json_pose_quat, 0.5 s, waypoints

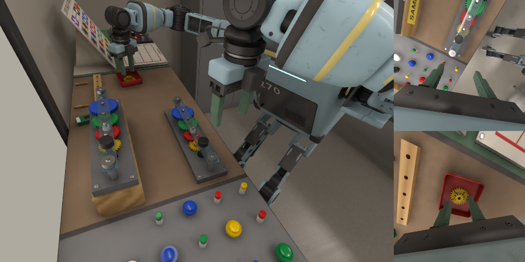R 459 -543 53, 0 0 -100, -94 -34 -1, 39. L 483 74 202, 0 0 -100, -100 5 0, 70. Base. Camera 771 291 458, -50 -56 -66, -77 63 5
{"right": {"position": [0.459, -0.543, 0.053], "rotation": [0.003, -0.818, 0.575, 0.000], "gripper": 0.039}, "left": {"position": [0.483, 0.074, 0.202], "rotation": [0.000, -0.688, 0.726, 0.000], "gripper": 0.070}, "base": [0.000, 0.000, 0.000]}

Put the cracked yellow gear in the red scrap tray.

{"right": {"position": [0.435, -0.537, 0.144], "rotation": [0.000, -0.820, 0.572, 0.001], "gripper": 0.070}}
